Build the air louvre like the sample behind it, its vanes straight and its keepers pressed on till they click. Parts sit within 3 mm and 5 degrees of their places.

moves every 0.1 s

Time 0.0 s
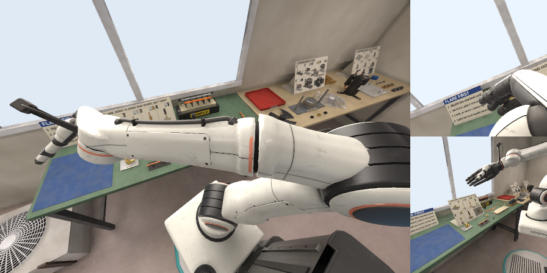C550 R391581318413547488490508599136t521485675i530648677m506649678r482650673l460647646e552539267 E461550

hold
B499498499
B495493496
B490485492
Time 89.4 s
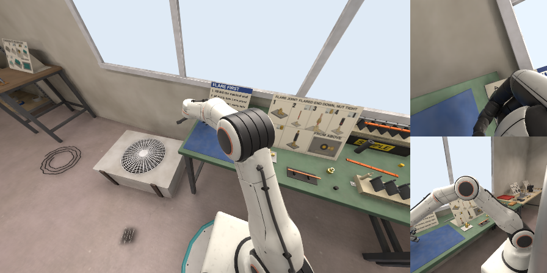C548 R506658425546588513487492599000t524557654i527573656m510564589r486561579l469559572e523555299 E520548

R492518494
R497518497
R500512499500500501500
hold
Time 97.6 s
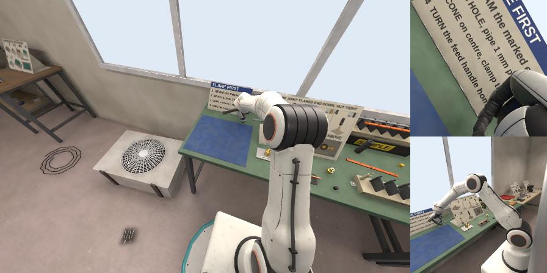C548 R569659432532595506506492600000t525558654i527574656m510562591r486558581l469559573e549553302 E520548

Rm500502498
Rr500502499
R502498498
R510498495t500502497i500498497m500499504r500500502l501499502
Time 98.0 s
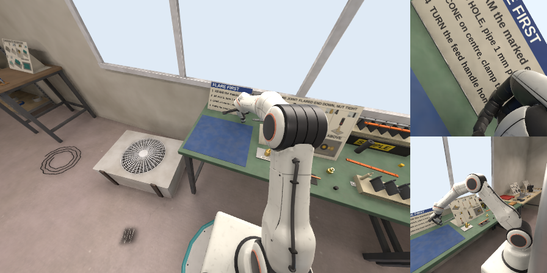C548 R569659432531595506506492600000t525558654i527574656m510564589r486560580l469559572e549553302 E520548

R520498492500501499500t500492499i498509499m499497510r500498505l501498505
R524499491t500485502i498516500m499498509r500497511l502496508
R524499493500501500500t500486502i498515502m500497507r500498507l501498509
R524498496500502499500m500498505l500499506
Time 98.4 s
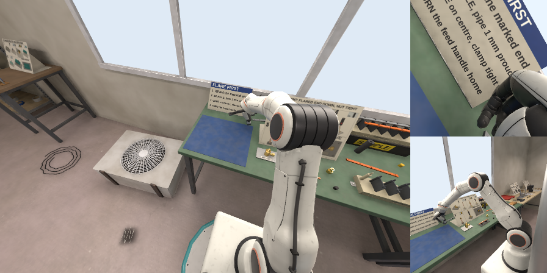C548 R580659429532594505508492599010t524543655i525590657m509560600r486557590l470556582e552551301 E520548

R524498499500502498500m500499504r500500503
R522499503500502498500i500501500m500502504l500500502
R521500506500502498500m500501502r500500503
R519500509500503498500m500501502r500500502
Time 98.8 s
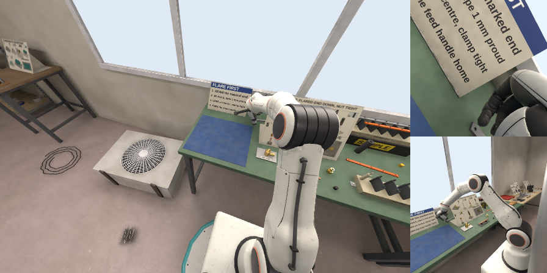C548 R588659430535594504510492599013t524542655i525591657m509561604r486557593l470556585e555553302 E520548

R518500511500503498500m500501501
R516499512500503497500
R514499510500503497500
R508499506
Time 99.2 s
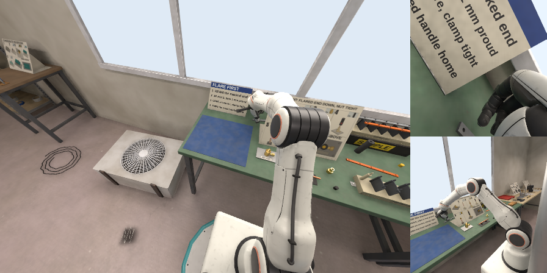C548 R596660435538593501515493599013t524542655i525591657m509562605r486557594l470556585e557558307 E520548

hold
hold
hold
hold
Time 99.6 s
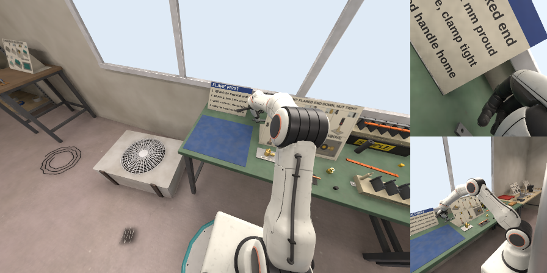C548 R596660436538592501515493599013t524542655i525591657m509562605r486557594l470556585e557558307 E520548

hold
R499505499499499499500
R499511499
R499513500499499499500
R500510500
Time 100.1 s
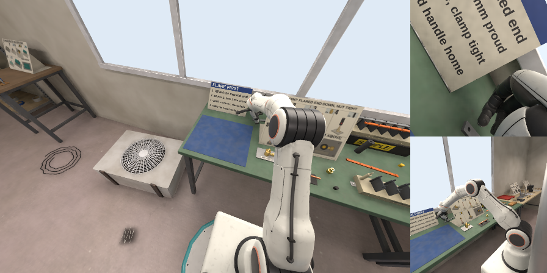C548 R595663436539592500514494599013t524542655i525591657m509562605r486557594l470556585e557560309 E520548

R500509499
R500508498
R500504499
hold
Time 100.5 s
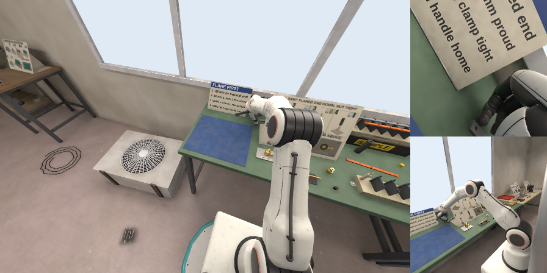C548 R595667436540592501513494599013t523542654i525591657m509562605r486557594l470556585e557561310 E520548

hold
R501502499498501500500
R501502499497502500500
R500502499498501500500t502500501
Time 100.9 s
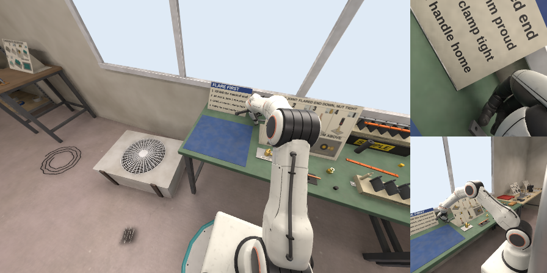C548 R595667436539592498515496599013t523542654i525591657m509562605r486557594l470556585e557562311 E520548

hold
hold
Rt501502501i500497500
Rt501504500i500495500
R500502498501500500500
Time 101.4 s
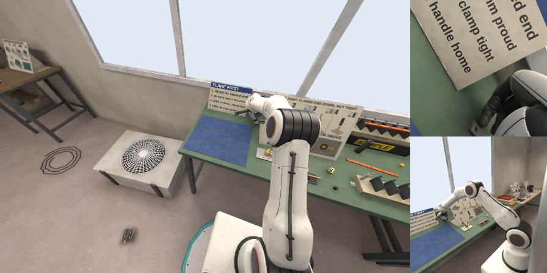C548 R595667436539592498514496599009t524545654i525588657m509562605r486557594l470556585e557562311 E520548

Rt501503500i501495500
Ri500495500
Rt500502500i500495500
Rt500503500i500495500
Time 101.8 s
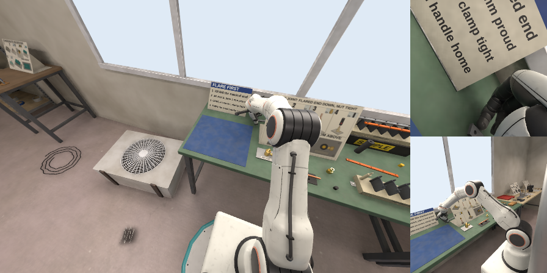C548 R595666436539592499514495599005t524547654i525584657m509562605r486557594l470556585e557562311 E520548

Rt500503500i501495500
R501502498t500504500i500495500
Rt500501499i500499499
Rt501505498i501495497m500500497r500500497l500500497
Rt502508496i502491495m500499495r500500496l501500496
R501501498t502510496i502490495m500500495r500500496l501501496
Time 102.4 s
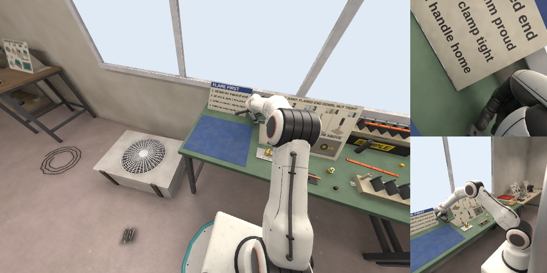C548 R595666436539592499514495599002t524548654i526582656m509562603r486557592l470556583e557562311 E520548

R501499498500500501500t501510496m500500495r500500496l501501496
R501496498500499502500m500500496r500500496
R500493498500499502500t501509497i501491496m500500496r500501496l501501497
R499491498500499502500t501505498i501494498m500500496r500501496l500501497
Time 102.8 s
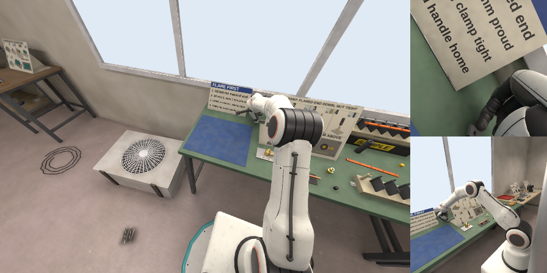C548 R595665436538593499513496599002t524548655i526582656m509562596r486557586l470557578e558561310 E520548

R497493496500498502500i501495498m500500496r499501496l500501497
R495494493500497502500m500500496r499501496l500501497
R493496492500497502500t500505498m500501497l500501497
R492496493501498502500m500501497r500502498
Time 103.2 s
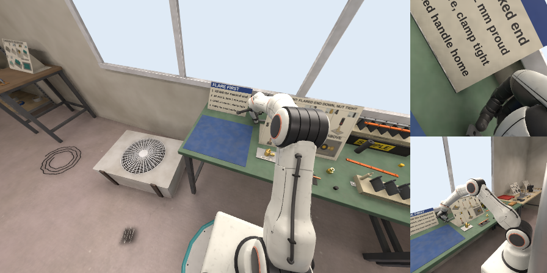C548 R593663434535594500510496599002t525548655i526582657m509562591r486558581l469559574e558558307 E520548

R492496493500498502500m500502498
R492496493500497501500r500502499
R491496493500497501500r499502499
R491496494500498502500
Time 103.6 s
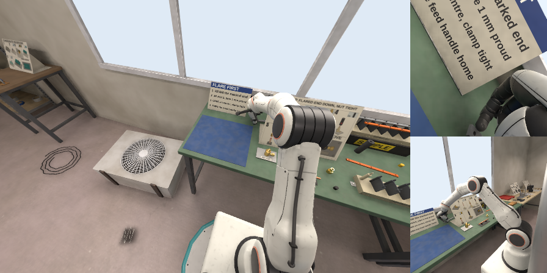C548 R589662432534594502506496600003t524548655i526582657m509564589r486560580l469559573e557555304 E520548

R491496494500498502500
R490496494500498502500
R488497495500498502500
R486497496
